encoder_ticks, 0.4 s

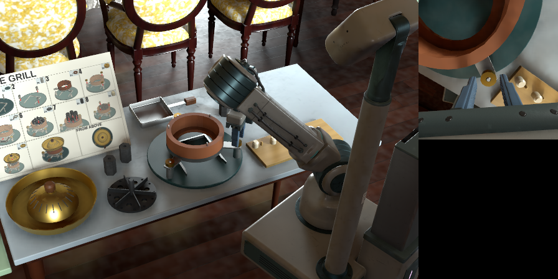R joints -55 46 -79 131 59 56 96, 425 -41 87, 0 0 -100, 39 -92 0, 38. Torso joints 481. Base. Camera -508 1067 1259, 53 -56 -63, -71 -71 3
1422,2572,1154,3535,2716,2682,3137,38,481,0,0,2048

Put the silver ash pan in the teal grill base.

1392,2508,1122,3513,2620,2689,3012,38,481,0,0,2048
